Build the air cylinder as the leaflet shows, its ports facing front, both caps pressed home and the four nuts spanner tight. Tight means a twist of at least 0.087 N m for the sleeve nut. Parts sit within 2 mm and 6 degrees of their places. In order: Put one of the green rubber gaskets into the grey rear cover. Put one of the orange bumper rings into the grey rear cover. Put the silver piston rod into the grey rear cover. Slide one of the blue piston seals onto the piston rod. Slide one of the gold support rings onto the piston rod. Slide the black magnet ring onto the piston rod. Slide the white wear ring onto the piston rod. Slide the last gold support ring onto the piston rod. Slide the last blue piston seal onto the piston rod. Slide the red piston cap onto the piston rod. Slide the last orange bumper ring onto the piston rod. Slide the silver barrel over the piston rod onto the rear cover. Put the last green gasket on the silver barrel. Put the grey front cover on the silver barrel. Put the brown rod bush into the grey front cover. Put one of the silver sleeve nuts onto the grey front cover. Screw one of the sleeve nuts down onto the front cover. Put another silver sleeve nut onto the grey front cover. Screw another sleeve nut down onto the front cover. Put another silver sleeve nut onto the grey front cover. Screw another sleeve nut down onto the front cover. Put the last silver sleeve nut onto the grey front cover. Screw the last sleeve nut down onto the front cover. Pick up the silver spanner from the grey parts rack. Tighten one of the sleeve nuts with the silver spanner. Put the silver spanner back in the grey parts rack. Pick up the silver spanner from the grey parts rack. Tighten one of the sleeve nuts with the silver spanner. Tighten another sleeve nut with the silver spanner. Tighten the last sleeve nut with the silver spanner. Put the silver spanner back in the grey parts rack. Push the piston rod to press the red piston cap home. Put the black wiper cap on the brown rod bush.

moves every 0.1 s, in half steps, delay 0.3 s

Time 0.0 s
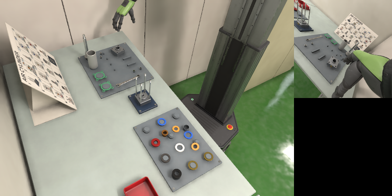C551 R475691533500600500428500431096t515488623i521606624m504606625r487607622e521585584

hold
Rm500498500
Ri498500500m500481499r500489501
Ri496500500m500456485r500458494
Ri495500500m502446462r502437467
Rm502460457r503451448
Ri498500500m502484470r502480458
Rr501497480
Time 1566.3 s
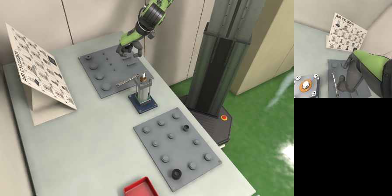C551 R487670440507600498400507503014t518526607i517568608m506543574r490540566e522639512

R529478462496468502500i500501500
R529484462496468502500t500499500
R528488463497468503500
R525492466500468503500
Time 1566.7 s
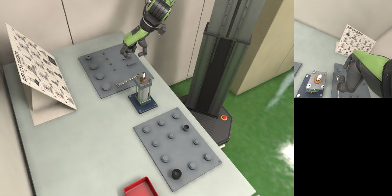C551 R492664433506600498402505479015t517526607i517568608m506543574r490540566e524640509

R523496472502470504500t500499500i500501500
R521498476502472504500
R519498479500474506500t500499500
R515498484502478504500
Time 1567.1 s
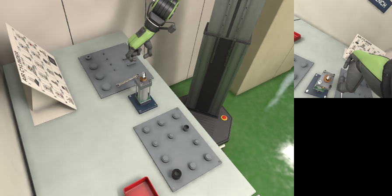C551 R497662426503600499409503458016t517525606i517569608m506543574r490540566e528643505

R511500488502486504500
R507500493500492500500
R503500497500498500500
hold
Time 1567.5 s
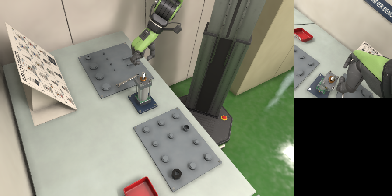C551 R500662423500600500417500444018t517524606i517570608m506543574r490540566e531644504

hold
Rt500499501i499502502m500500501
Rt501494508i499509510m499501512
Rt501482516i501522516m498511532
Rt501472515i505529512m499540546
Rt498472507i505522505m501559536
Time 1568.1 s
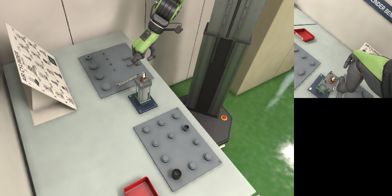C551 R501662423500600500418500443018t517524607i517570609m506543574r490540566e531644503

Rt499483501i505509501m502544516
Rt498493500i503504500m501525502
Rt498497500i502503500m500510500
hold
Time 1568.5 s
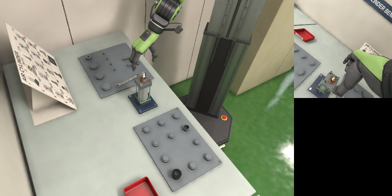C551 R500662423500600500418500443089t517493624i521603625m505591626r490540566e531644503

R500502500t499508501i500490501m500490500
R501502499499498501500t500511501i500487501
R501504499t500514501i500488500m500489500
Rt500512500i500490500m500489500
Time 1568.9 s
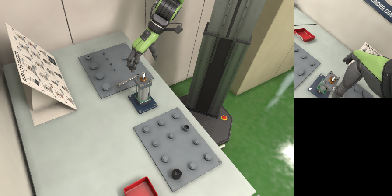C551 R501662423500600500418500443096t515488623i523605625m506606626r490540566e531644503

Rt500511500i500489500m500489500
Rt500512500i500489500m500488500
Rt500512500i500490500m500488500
Rt500510500i500488500m500488500
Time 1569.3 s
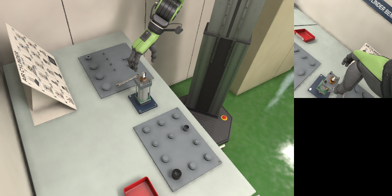C551 R501663422500600500418500442068t515505625i523588626m506589626r490540566e531644504

Rt500509500i500495500m500494500
Rt500502500i500495500m500495500
Rt500503500
Rt500502499i500497499m500497499
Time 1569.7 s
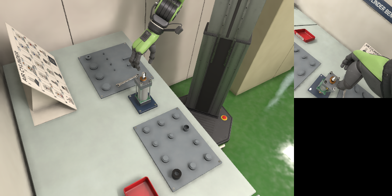C551 R501663422500600500418500442039t515519625i523573626m506574626r490540566e531644504

Rt500507499i500496499m500496499r500500497
Rt500501500i501500500m501500500r499500500
Rr500500501
Ri500502500m500501500
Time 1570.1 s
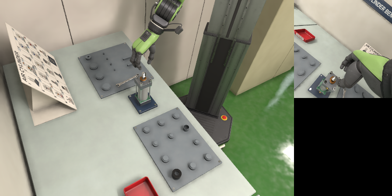C551 R501663422500600500418500442032t515523624i523569625m506570625r490540566e531644504

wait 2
R500502500
R500516500e500516500
R501534501e500534500
R503548500e501546501
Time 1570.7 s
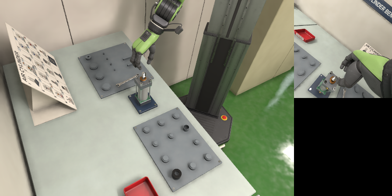C551 R501663422500600500418500442031t515524624i524570625m506570625r490540566e531644504

R501550499e501546501
R501548499e501546501
R500538500e498544496
R500522500e498528496
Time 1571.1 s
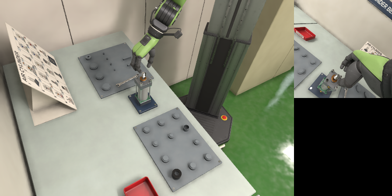C551 R501670423500600500418500442031t515524624i524570625m506570625r490540566e531652504

hold
hold
hold
hold
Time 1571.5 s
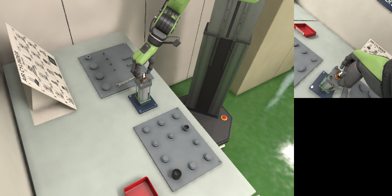C551 R501677422500600500418500443031t515524624i524570625m506570625r490540566e531659504

hold
hold
hold
hold
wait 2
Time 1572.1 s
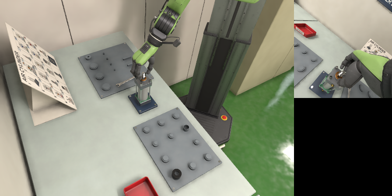C551 R501677423500600500418500443031t515524624i524570625m506570625r490540566e531658504

Rt500505500i500496500m500495500
hold
Rt500505500i500496500m500495500
Rt500505500i500496500m500495500
Rt500504500i500496500m500495500
Rt500504500i500496500m500495500
Rt500504500i500496500m500495500
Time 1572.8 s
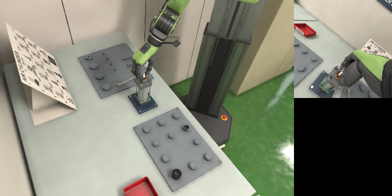C551 R501677423500600500418500443020t515530624i524565625m506563625r490540566e531658504

Rt500504500i500496500m500495500
Rt500504500i500496500m500495500
Rt500505500i500496500m500499500
Rt499500500i500496500m500500499
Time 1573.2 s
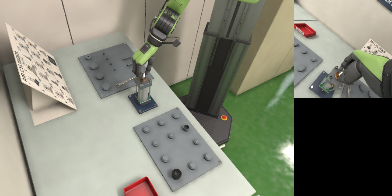C551 R501677423500600500418500443009t515535624i524560625m506557625r490540566e531658504

Ri500495500
Rt501515495i499494498m500492497r500500499
Rt503527489i498490495m499487494r500500497
Rt504530486i497488494m499484492
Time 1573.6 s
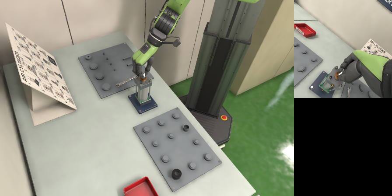C551 R501677423500600500418500443006t515535625i524556626m506557625r490540566e531658504

Rr500500497
Rt503525487i497488494m499490495r500500497
Rt502524487i496487494m499494497r500500497
Rt502524487i495484493r500500497
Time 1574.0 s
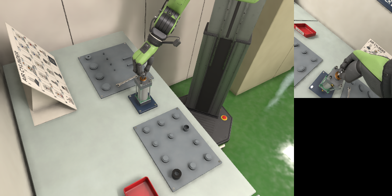C551 R501677423499600500418499443000t517544622i524555625m506546621r490540563e531658504

R497502495t501525487m499496498r500501497
R496498496t500523487i496484493m499497498
R496486499t501525486r500501498e500482500
R494474497t502525485i498482492m500497498r500501498e499470501
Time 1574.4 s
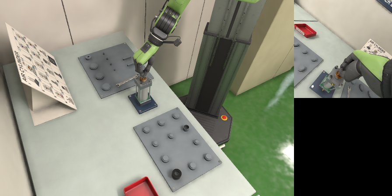C551 R501677423500600499418499443000t519548621i523555625m505541618r490541559e531659504

R494472497t501525485m500498499e499468499
R493484499t500524485r499501499e497482500
R495496503t502512492i494492496m500498499
Rt502510494m500497499
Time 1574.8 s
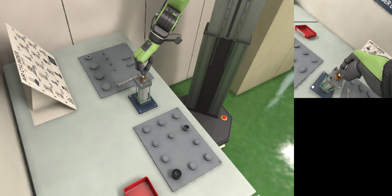C551 R501672422500600500418500442000t518561615i526547622m505539617r490542556e531654504

Ri496492496
Ri498490495
Rt504510493
R499496499
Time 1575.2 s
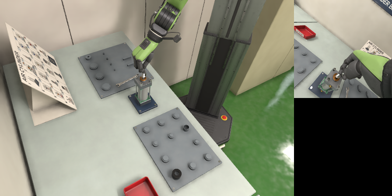C551 R501672423500600500418500443000t515563614i522548622m505538617r489543556e531653504

R499492499i496493497
R501492499m500497498
hold
Rt503509494i496491496
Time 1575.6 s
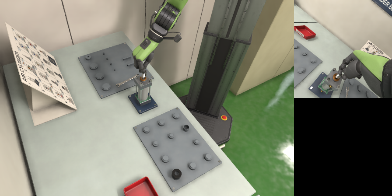C551 R500671423500600500418500443000t517564614i524545621m505539617r489543556e531653504

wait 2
Rt502506496i496493496m500499500
Rt501490504i498504500m501511504r501499504
Rt499469510i500519503m500525507r501497507
Rt500461511i502522503m501529508r500499506
